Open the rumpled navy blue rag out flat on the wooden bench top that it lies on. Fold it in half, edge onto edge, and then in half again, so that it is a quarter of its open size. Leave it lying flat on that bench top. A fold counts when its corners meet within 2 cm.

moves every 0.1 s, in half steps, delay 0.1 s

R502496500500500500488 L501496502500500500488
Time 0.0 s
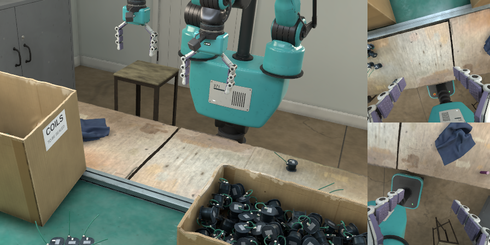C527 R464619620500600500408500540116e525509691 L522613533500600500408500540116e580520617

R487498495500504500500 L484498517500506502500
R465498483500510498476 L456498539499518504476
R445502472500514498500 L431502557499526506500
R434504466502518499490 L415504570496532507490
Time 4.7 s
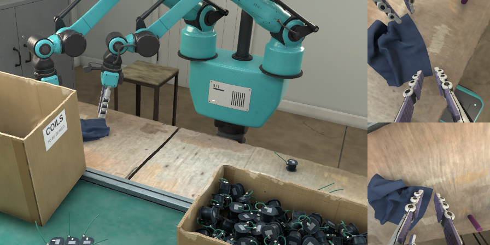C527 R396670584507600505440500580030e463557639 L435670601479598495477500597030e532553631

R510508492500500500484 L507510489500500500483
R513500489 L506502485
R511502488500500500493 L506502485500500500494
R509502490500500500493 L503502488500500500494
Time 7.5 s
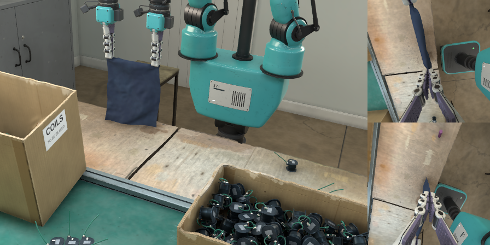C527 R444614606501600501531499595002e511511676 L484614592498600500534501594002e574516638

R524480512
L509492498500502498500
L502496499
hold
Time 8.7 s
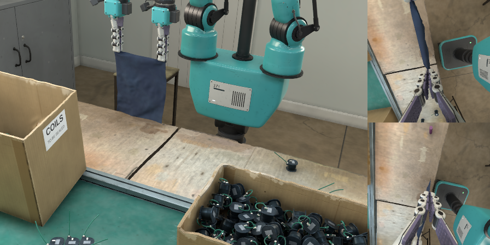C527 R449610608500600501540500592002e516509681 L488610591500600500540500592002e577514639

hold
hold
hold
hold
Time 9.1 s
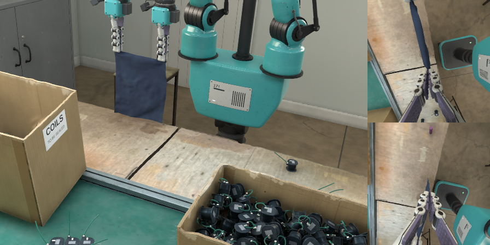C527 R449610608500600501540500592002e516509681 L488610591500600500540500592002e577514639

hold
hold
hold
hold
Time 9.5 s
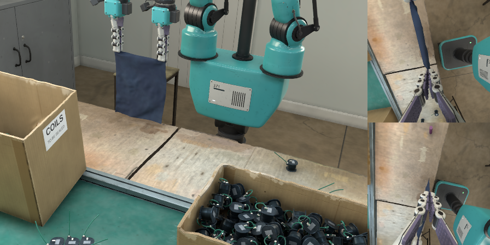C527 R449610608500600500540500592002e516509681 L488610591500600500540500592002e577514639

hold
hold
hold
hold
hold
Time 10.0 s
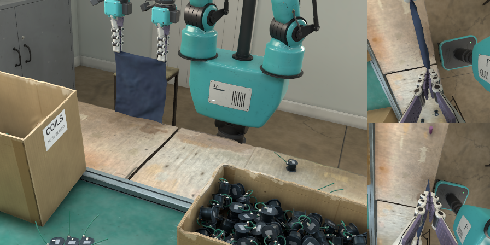C527 R449610608500600500540500592002e516509681 L488610591500600500540500592002e577514639

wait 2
R500500498 L500500498
R494514482 L494514482
R486532464 L487532462
R477552443 L477552441
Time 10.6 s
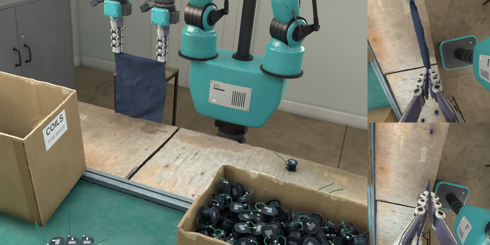C527 R448611607500600500540500592002e515510680 L488611590500600500540500592002e577515638

R472566429 L472566429
R469576425 L469578425
R469584425 L471584425
R470588427 L470590427
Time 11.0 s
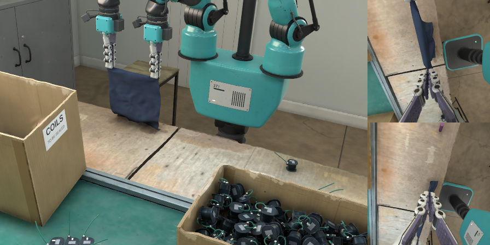C527 R443623596500600501540499592002e506513669 L483623578500600501540499592002e568520631

R472592427 L472594427
R472596427 L470596427
R470598427 L470596427
R470598427 L470598427
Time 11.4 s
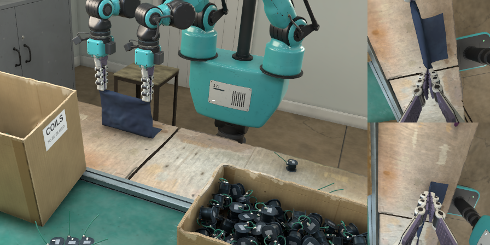C527 R438639584500600501540499592002e495521654 L477639566500600501540499592002e557530621

R469596425 L471596425
R468594420 L470594421
R466590418 L466592418
R466584418 L466584418
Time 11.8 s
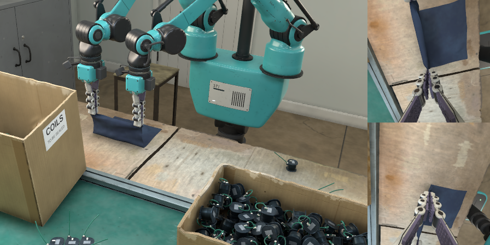C527 R432655571500600501540499592002e486534640 L472655554500600501540499592002e548544611

R468574420 L468576420
R470562427 L470562427
R475550434 L473550434
R477536443 L479536443
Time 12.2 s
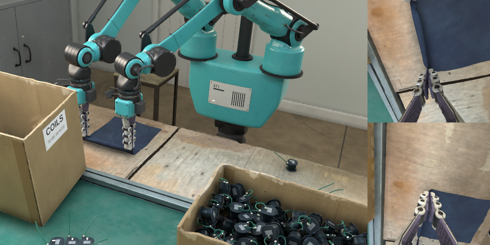C527 R427668558500600501540499592002e479549629 L466668541500600501540499592002e542561602

R481524452498500501520 L483524453498500501520
R486508466 L488510466
R491494477498500500528 L491496477498500501528
R494482482 L494484482
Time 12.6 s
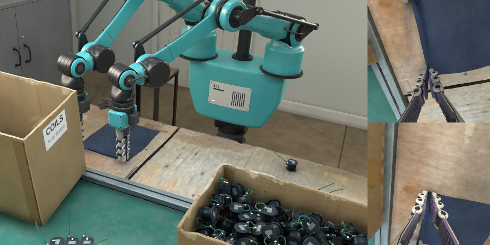C527 R423672550500600501540499592020e477558624 L463672533500600500540499592009e540574598

R496474485 L496474485
R498460489 L498460489
R501448496 L501448496
R503436503 L502436500
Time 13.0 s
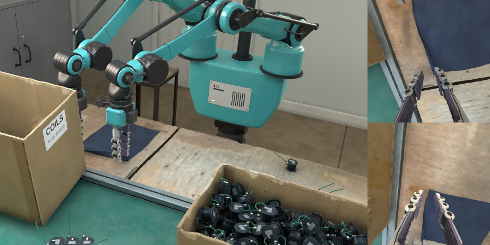C527 R422668547501600500540499592030e477559624 L462668530500600500540500592030e540576597

R503430505 L503428503
R503424505 L503424505
R503426505 L505426505
R503444503 L505444505
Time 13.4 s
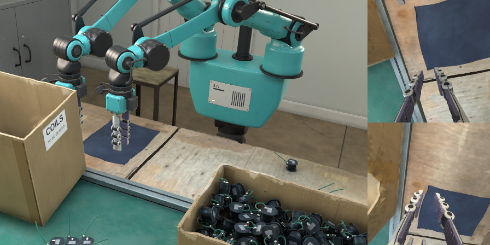C527 R423657548501600500540500592030e479553627 L462657531500600500540500592030e541570599

R503466503 L503468503
hold
hold
hold
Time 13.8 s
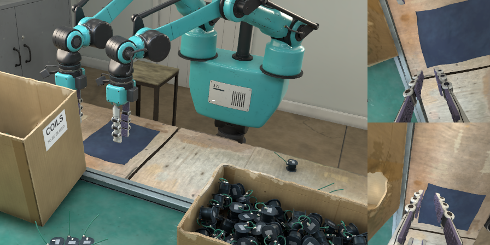C527 R423652548501600500540500592030e480550628 L462652531500600500540500592030e542566599

hold
R503520503500502502500 L504520499500502500500
R505546503500504502500 L505546497500504500500
R505566503 L503564497
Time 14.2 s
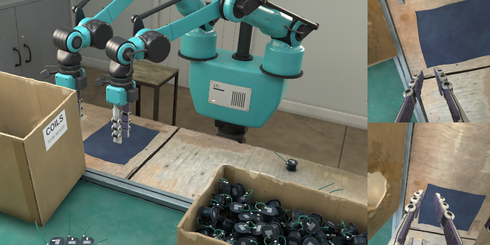C527 R423654548500600500540500591030e480550628 L462654531500600500540500592030e542567599

R504570501500504500500 L503568497500504500500
R504568501 L504568499
R504564501 L504566499
R503556503 L504558501500502500500
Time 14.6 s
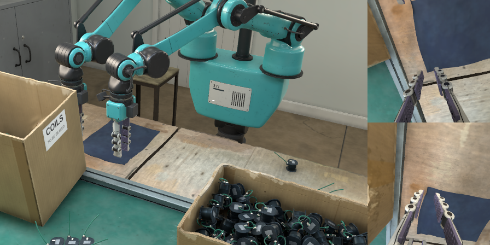C527 R423666548500600500542500591030e478555626 L462665530500600500542500591030e540573598

R503546503500502500494 L504546501500502500494
R506528508 L506528508
R507512512500500500484 L507512512500500500484
R509502514 L508502516
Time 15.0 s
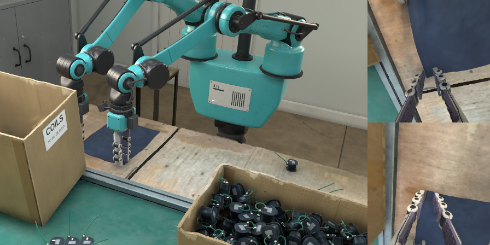C527 R423673549500600500543500590020e477560624 L462673531500600500543500590020e539577597

R509502514500500500493 L509502514500500500493
R507502512500500500494 L507502512500500500493
R506502510500500500495 L506502510500500500495
R504502507 L504502507
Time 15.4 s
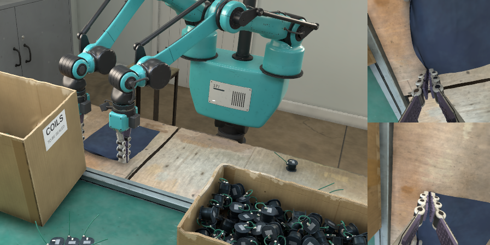C527 R425673551500600500543500590004e477558624 L464673533500600500543500590003e540575598

R504498507 L504498507
R504484509 L504484509
R506464516 L506466516
R513440530 L513440530
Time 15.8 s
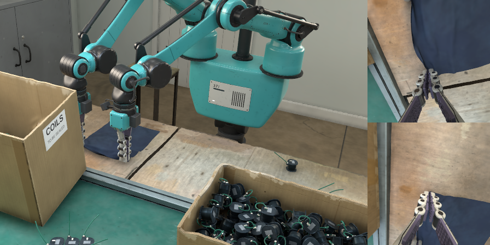C527 R425673552500600500543500590002e477557625 L464673534500600500543500590002e540573598

R522422546 L522422546
R531414569 L531414569
R538414588 L538414588
R545426603 L545428603
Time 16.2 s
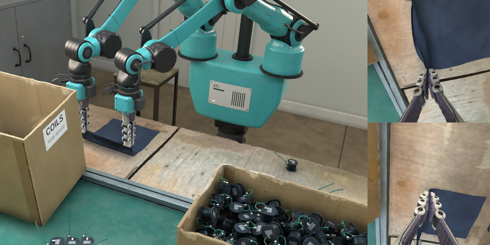C527 R428661560500600500543500590002e480546631 L467661542500600500543500590002e543560602

R549448611 L549446611
R546490608 L547490610
R542530599 L543530601
R538556588 L538558589
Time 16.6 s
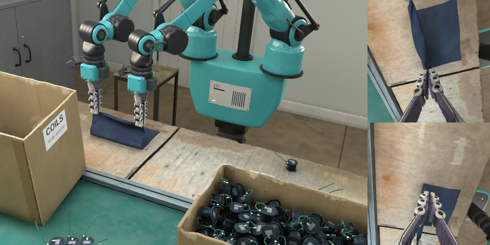C527 R436655578500600499543501590002e486532642 L475655559500600499543501590002e549543612

R535566578 L535566578
R529560567 L529560567
R524548555 L524550555
R516530537 L516530535
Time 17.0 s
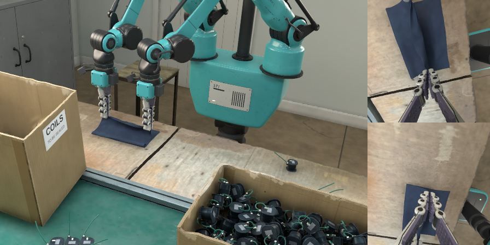C527 R441665590500600500543500590002e485531643 L480665572500600499543501590002e548540616

R510514519 L510514519
hold
hold
hold
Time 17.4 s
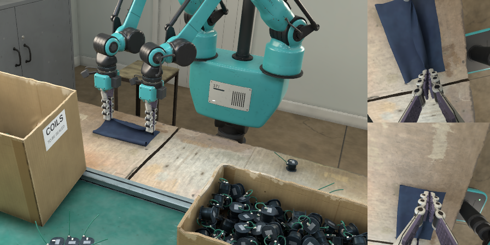C527 R442668593500600500543500590002e484532643 L481668575500600500543500590002e547541617

hold
R506498510 L503498505
R510500517 L506500508
R513500524 L507502512
R514502526 L509502514
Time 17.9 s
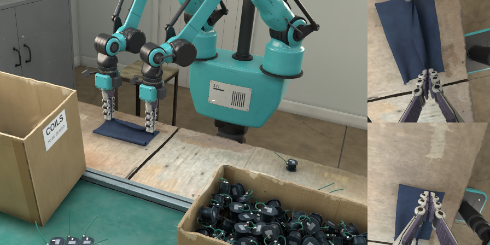C527 R443669595500600500543500590002e484532643 L481669576500600500543500590002e547541617

R515508530 L512510519
R515516530500500500514 L513516524502500500514
R514512526504500499500 L513512522504500499500
R512502519507500498526 L510502519507500498526
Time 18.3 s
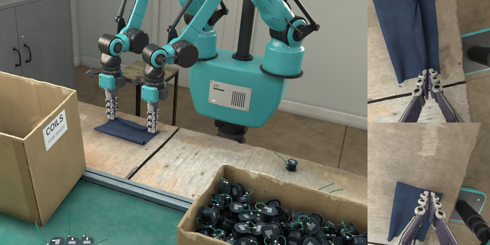C527 R445671599500600500543500590002e484532644 L483671579500600500543500590002e547541618

R512494519512500495500 L512494519512500495500
R513490524514500493508 L513490524514500493529
R514482528516500492500 L514482528516500494500
R512472528516496494500 L514472526516500494500
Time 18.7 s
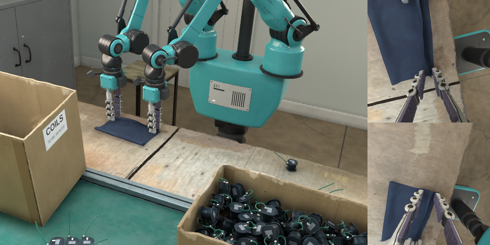C527 R447671603503600506542493590030e484532644 L485671582503600506542493590030e546541617

R508452516510480494500 L517454514
R503438503503462495500 L521436499504500499500
R498438489495438495500 L531424481498500501500
R493450480491422494500 L545420468495500503509
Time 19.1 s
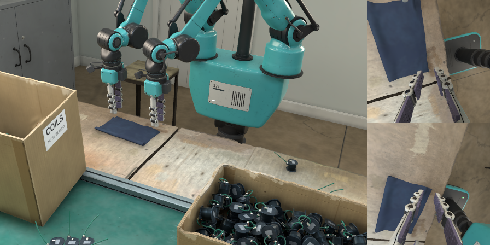C527 R447664605505599512530487594030e486529646 L487663584505599512542487590031e549538618

R488464474489412493500 L558422456493500502500
R487474470489410495500 L570426447493500502520
R485480470490412498500 L581432439493500502500
R485484470490416498503 L588438433493500502515
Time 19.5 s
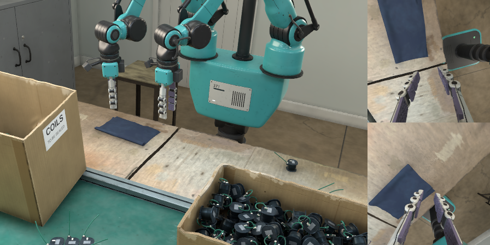C527 R445658601504600508482493598030e489526649 L496651576504600508542491590051e559529620

R483486469492420498500 L595446430493500502500
R481488467492426500504 L600454427493500502520
R481490467492432500500 L605460425493500502500
R483492469492436500500 L610466422493500502522
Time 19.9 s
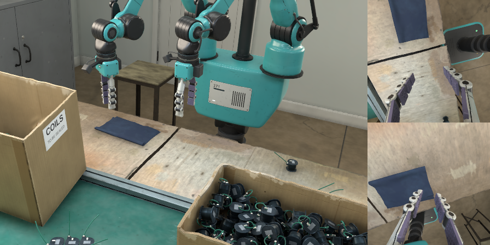C527 R442656595502600505441497581034e489526649 L511643565502600505543495590083e570523621

R483494469494442501500 L611474422493500502500
R481494469493446502503 L612478420494500501523
R483494469493450502500 L612484420494500501500
R482494471495456503500 L607488423
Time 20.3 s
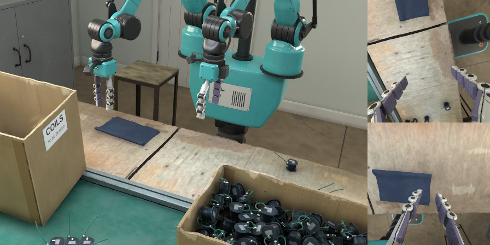C527 R439656590501600502418500557037e488527648 L529639552500600502543498590116e579519620

R489496479498470501500 L579494445
hold
L517498490498500500500
hold
